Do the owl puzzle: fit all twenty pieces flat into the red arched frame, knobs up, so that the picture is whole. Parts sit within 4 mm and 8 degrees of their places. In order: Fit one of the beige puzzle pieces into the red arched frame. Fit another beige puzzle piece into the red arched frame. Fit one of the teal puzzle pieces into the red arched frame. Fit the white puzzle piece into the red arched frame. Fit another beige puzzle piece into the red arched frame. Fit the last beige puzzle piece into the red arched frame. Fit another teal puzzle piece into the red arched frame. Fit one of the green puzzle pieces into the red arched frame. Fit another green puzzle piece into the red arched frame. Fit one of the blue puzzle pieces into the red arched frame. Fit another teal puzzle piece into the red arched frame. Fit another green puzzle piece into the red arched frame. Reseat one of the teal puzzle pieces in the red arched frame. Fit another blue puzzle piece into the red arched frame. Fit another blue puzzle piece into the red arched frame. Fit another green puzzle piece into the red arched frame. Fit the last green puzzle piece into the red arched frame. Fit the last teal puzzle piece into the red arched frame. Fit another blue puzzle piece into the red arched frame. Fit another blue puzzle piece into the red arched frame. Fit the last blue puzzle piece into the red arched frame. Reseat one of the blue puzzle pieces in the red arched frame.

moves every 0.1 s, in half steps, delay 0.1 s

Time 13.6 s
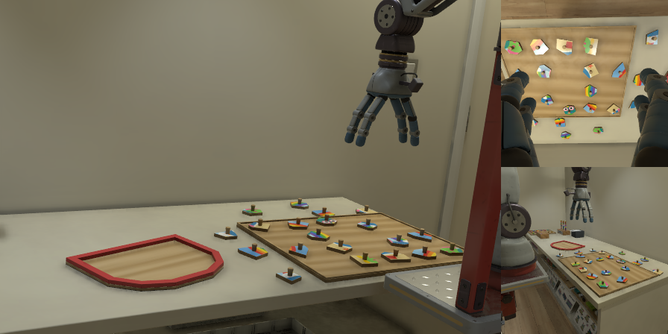C512 R576552601500600500414500449126t518426647i518574647m482574647r482426647e628444536

hold
R501494498
R501482498e502482497
R501470498e499468497
R500468500e497464501
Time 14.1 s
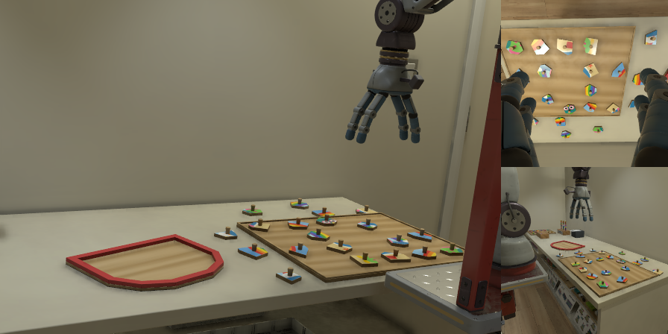C512 R576548601500600500414500449126t518426647i518574647m482574647r482426647e628441536

R499482502e496478502
R499494502
hold
hold
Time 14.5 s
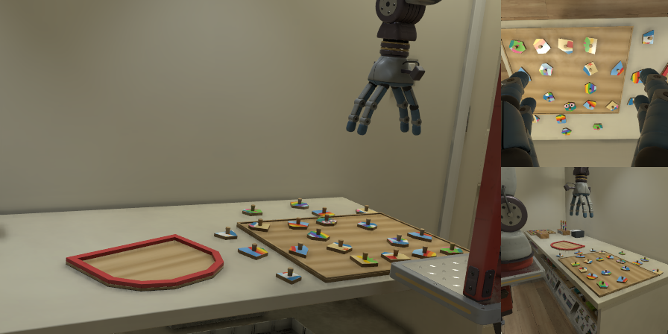C512 R576546601500600500414500449126t518426647i518574647m482574647r482426647e628438536

hold
R499500502
R493506508500498500500t500504500i500496500m500496500r500504500
R486516515t500507500i500493500m500493500r500507500
R482532519500496500500t500510500i500490500m500490500r500510500
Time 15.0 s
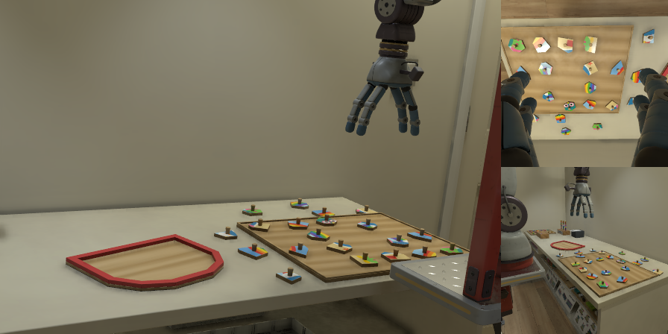C512 R575546602500600500414500448126t518428647i518571647m482571647r482429647e627438537

R480546518500492500500t500510500i500490500m500490500r500510500
R479560520500492500500t500509500i500490500m500490500r500510500
R476568521500492500500t500507500i500489500m500489500r500511500
R476572521500492500500t500505500i500489500m500489500r500511500
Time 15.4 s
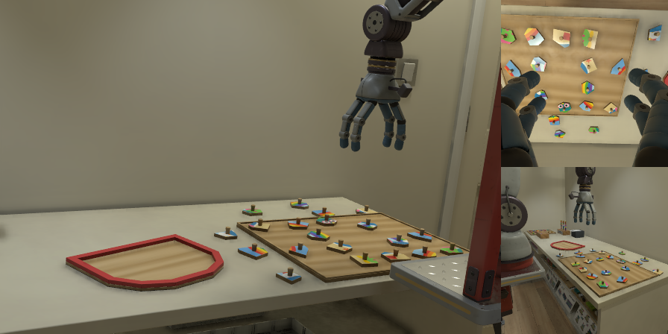C512 R570559607500600500417500444099t518442647i518557647m482557647r482443647e618440548

R477570519502490501500t500505500i500489500m500489500r500511500
R482570519502490501500t500506500i500489500m500489500r500511500
R484570516502492501500t500507500i500489500m500489500r500511500
R485572514500492500500t500508500i500489500m500489500r500511500
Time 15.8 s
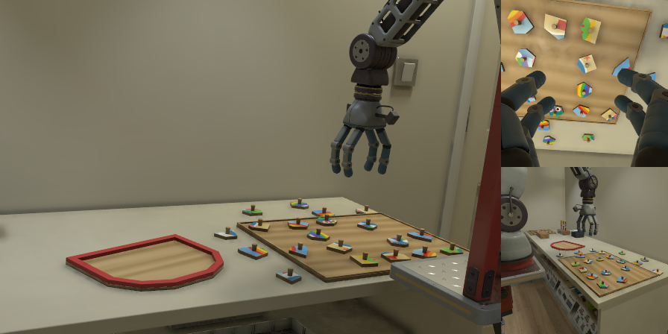C512 R566574611500600500421500439079t518449647i518544647m482544647r482456647e608444560

R485572514500490500500t500509500i500489500m500489500r500511500
R485572517500490500500t500509500i500488500m500488500r500512500
R485570517502492501500t500509500i500488500m500488500r500512500
R484570516502492501500t500509500i500488500m500488500r500512500
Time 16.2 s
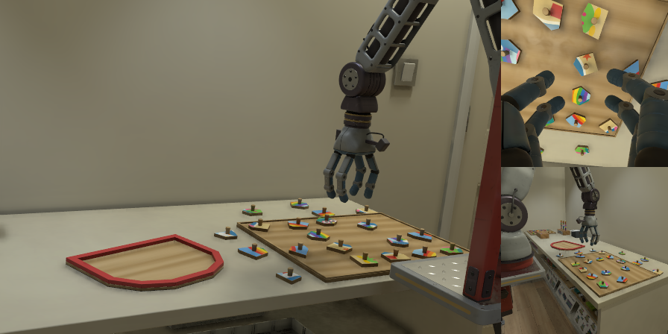C512 R563589614500600500425500433055t518460647i518531647m482531647r482469647e599451571

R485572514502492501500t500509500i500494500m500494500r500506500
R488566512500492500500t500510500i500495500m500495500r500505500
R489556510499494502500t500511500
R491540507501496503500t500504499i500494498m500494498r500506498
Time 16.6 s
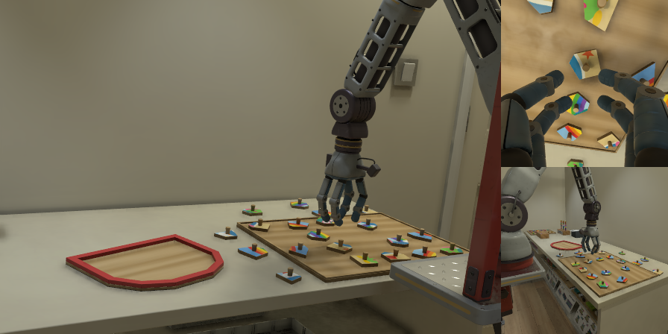C512 R560603617500600500429500429035t518472647i518523647m482523647r482477647e590459581

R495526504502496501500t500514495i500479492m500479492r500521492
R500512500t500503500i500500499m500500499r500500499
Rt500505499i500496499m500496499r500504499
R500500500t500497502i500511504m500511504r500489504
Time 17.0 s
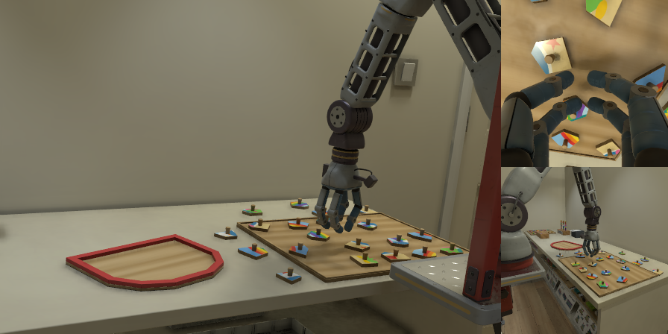C512 R560606617500600501431500428020t518479646i518515644m482515644r482485644e589461583

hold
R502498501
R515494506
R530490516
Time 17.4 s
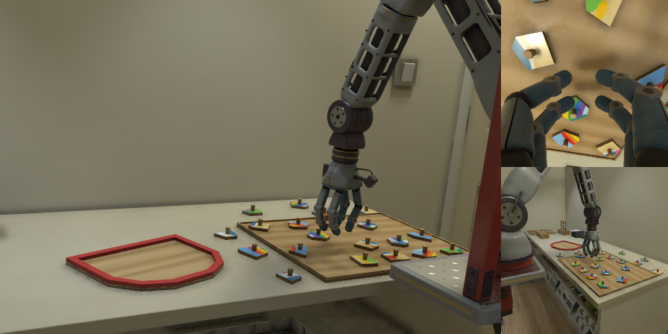C512 R560606618500600501431500428027t518478646i518522647m482522647r482478647e589460583

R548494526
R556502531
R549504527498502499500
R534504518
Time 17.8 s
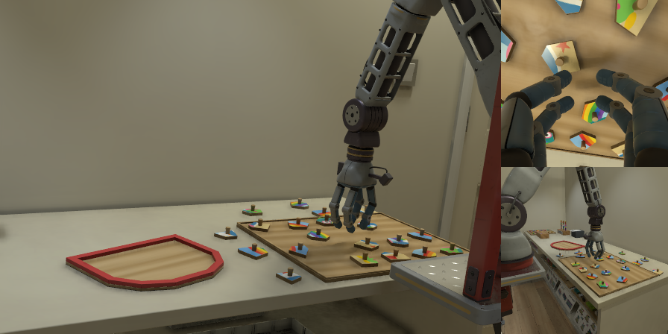C512 R570605623499600500430500428028t518478646i518522647m482522647r482478647e594459585

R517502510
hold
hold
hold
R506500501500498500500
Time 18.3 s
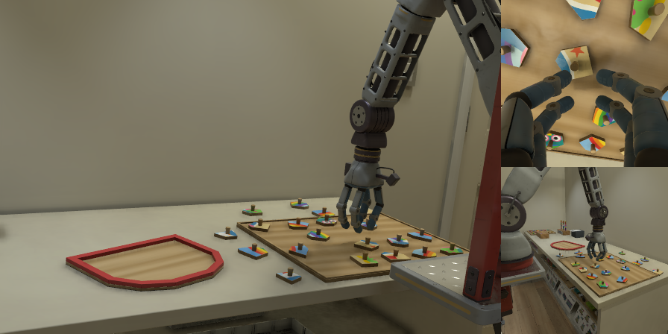C512 R573606625500600500430500429028t518478646i518522647m482522647r482478647e596460587

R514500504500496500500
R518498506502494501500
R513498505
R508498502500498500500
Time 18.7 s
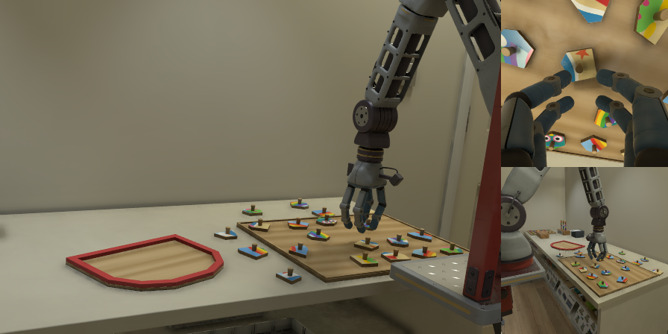C512 R576605626499600501432500427028t518478646i518522647m482522647r482478647e598459587

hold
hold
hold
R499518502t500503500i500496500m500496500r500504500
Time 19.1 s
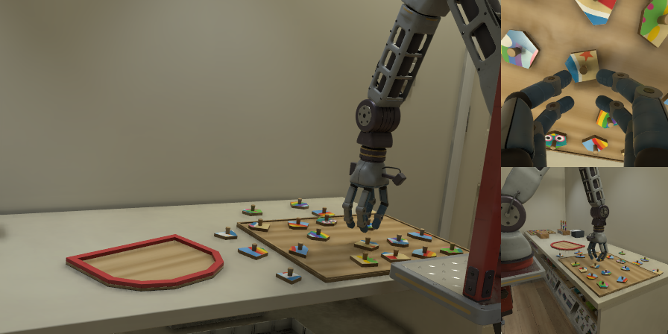C512 R576605626500600500432500426028t518478646i518522647m482522647r482478647e599459588

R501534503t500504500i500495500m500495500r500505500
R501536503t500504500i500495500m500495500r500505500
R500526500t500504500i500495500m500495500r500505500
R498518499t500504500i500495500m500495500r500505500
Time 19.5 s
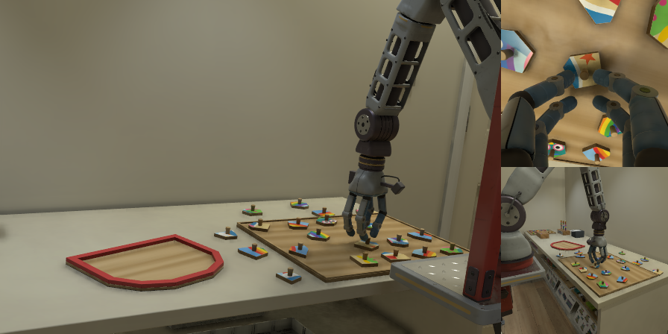C512 R576612626500600500432500426018t518483646i518517647m482517647r482483647e596463592

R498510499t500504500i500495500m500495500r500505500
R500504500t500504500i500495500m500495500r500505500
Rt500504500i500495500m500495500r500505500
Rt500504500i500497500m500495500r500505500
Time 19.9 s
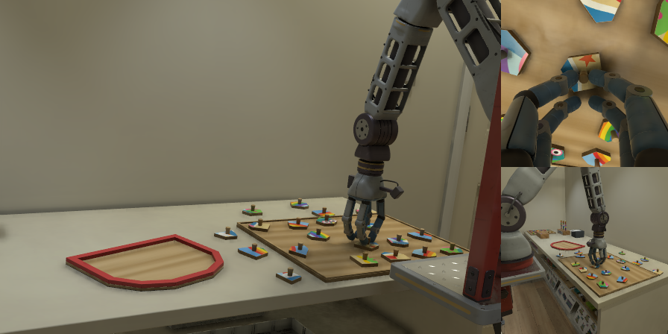C512 R576613626500600500432500426009t518487646i518512647m482511647r482489647e595464593

Rt500499500i500499499m500494500r500506500
Rm500494500r500506500
Rt500505498i500492497m500495497r500505497
Rt500510496i500487495m500491494r500509494
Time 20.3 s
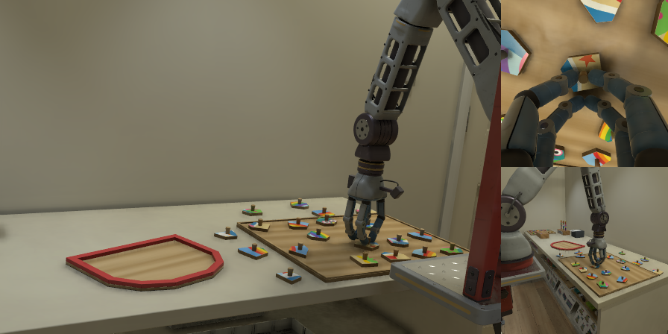C512 R576613626500600500432500426009t518486647i518511647m482507647r482493647e596464593

R500498500t500513495i500483493m500487492r500513492
R500484500
R496468500
R478460494500510500500
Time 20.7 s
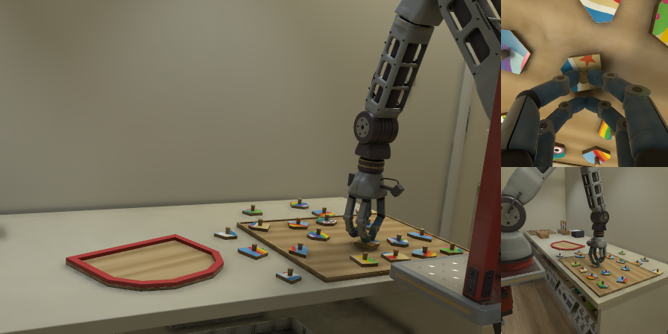C512 R576610626500600500432500426006t518488646i518510646m482506645r482494645e597462591

R454460487500522500500
R425474477500538500500
R402490470500548500500
R380502464498558499500
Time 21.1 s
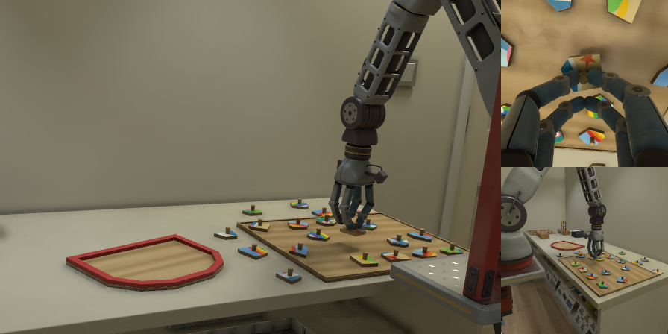C512 R562604622500600501417500445006t518488646i518510646m482506645r482494645e591460584

R370500460500564500500
R365502462500566500500
R364502464499566502500
R361502464499566502500
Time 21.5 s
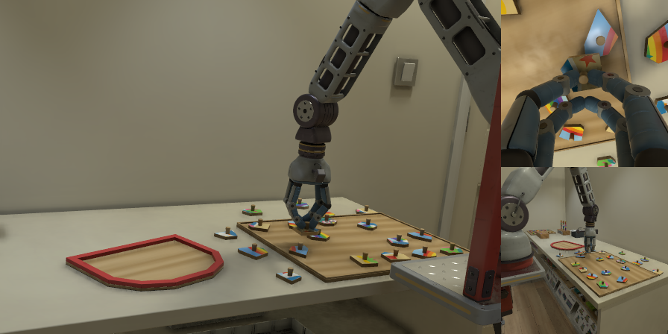C512 R534605614501600500401501488006t518488646i518510646m482506645r482494645e576466578

R364500464501566503500
R365496465501566503500
R369496467499568502500
R371500463499568502500
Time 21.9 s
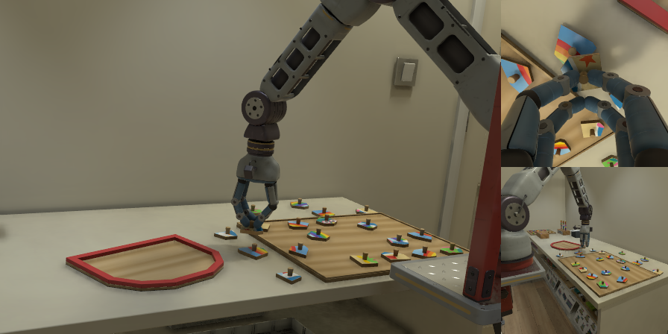C512 R505604607501600500407501536006t518488646i518510646m482506645r482494645e562474573

R373508463499566502500
R384510464500558500500
R399510471500550500500
R424508479501536503500
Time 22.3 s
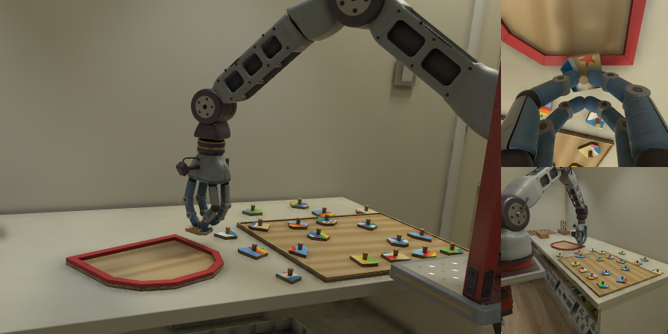C512 R481606599502600500430501571006t518488646i518510646m482506645r482494645e549486569

R450506487501524503500
R476504493499512502500
R491502499
hold
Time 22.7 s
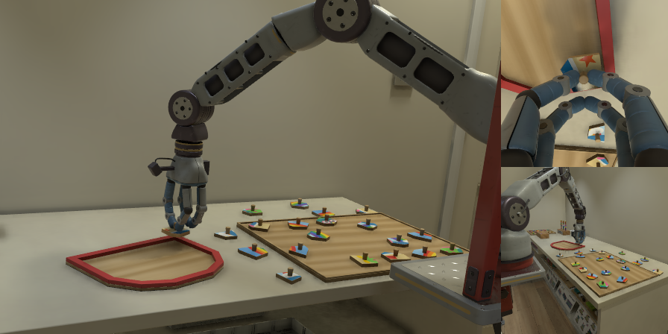C512 R474607598501600500438501579006t518488646i518510646m482506645r482494645e546491568

R500500500502500501500
hold
hold
R491502495500498500500
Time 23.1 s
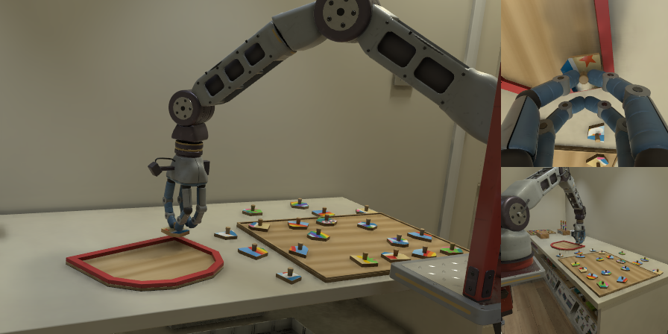C512 R474607598500600500438500579006t518488646i518510646m482506645r482494645e546491568

R484504491500496500500
R487512490
R496520495
R497522498
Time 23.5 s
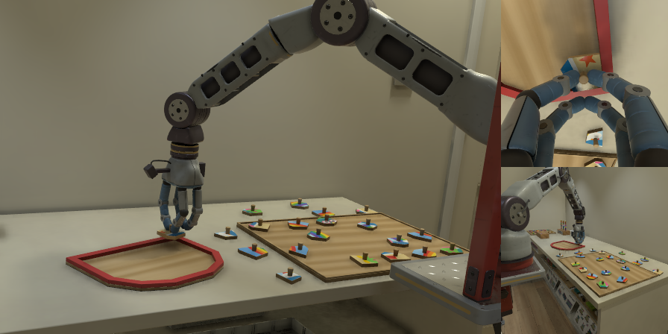C512 R472609596500600500437500578006t518488646i518510646m482506645r482494645e544493567

R498520499
R498516499
R500512500
R499508502
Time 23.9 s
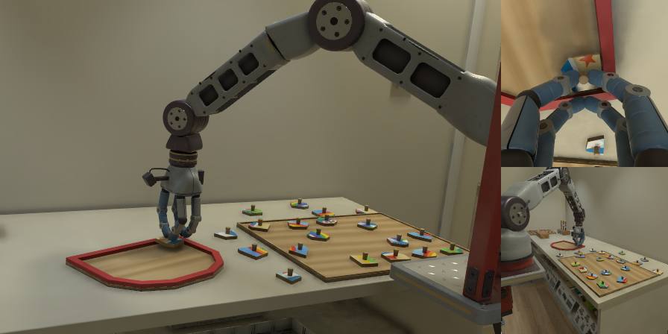C512 R472612596500600500437500578006t518488646i518510646m482506645r482494645e543495567

R500506504
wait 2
R500500500
Ri500485494
Rt500508497i500489496m500491496r500509496
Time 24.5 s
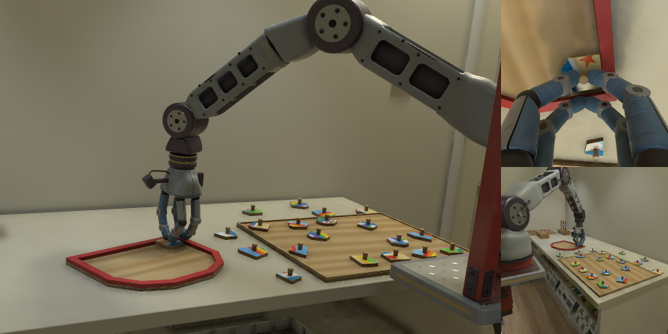C512 R472613597500600500437500578006t518488646i518510646m482506645r482494645e543496568

R500502500t500503499i500496499m500497499r500503499
R501502503t500499500i500500499m500501500r500499500
R501502503i500500499
Rt500499500i500501500m500501500r500499500
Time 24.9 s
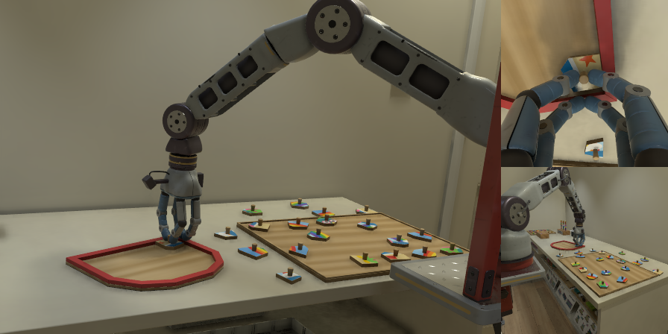C512 R472614597500600500437500578009t518487647i518512647m482507646r482493646e543496568

Rt500499500i500501500
R500498500t500497500i500503500m500503500r500497500
R501484498t500493500i500507500m500509500r500491500
R505466499t500491500i500509500m500513501r500487501
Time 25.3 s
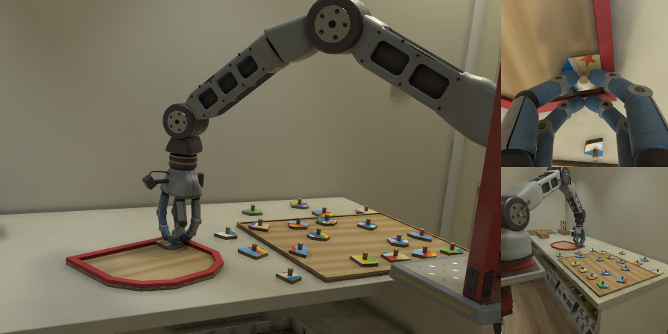C512 R472613597500600500437500578013t518485647i518514647m482509646r482491646e543495568

R523456504500494500500t500494500
R548458510500486500500t500498500m500507501r500493501
R577470511500476500500
R602486509498468499500m500502500r500498500
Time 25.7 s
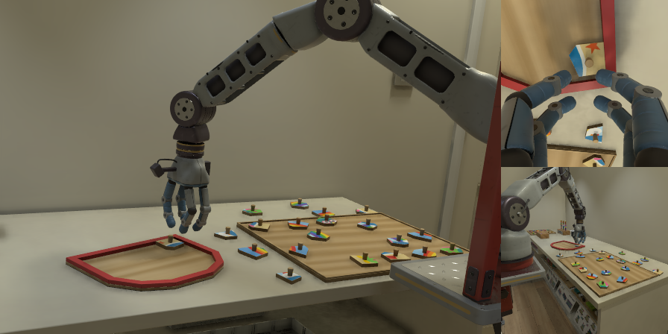C512 R479605598500600500432500573028t518478647i518522647m482520647r482480647e550485568

R618496512498462499500
R626498514501460498500
R634496514501458498500
R638496510501458498500
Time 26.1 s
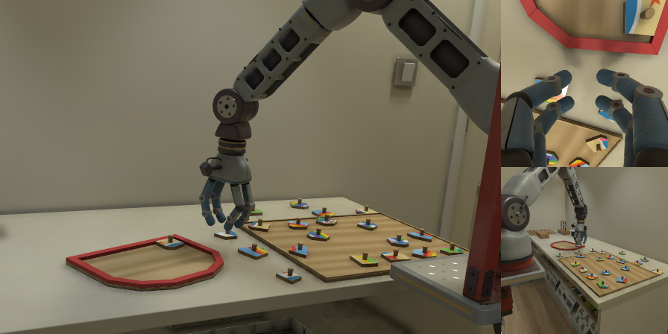C512 R504604600500600501414500552028t518478647i518522647m482522647r482478647e563471570

R638498510500458500500
R638502510498458499500
R639504512499458497500
R640504515501458498500
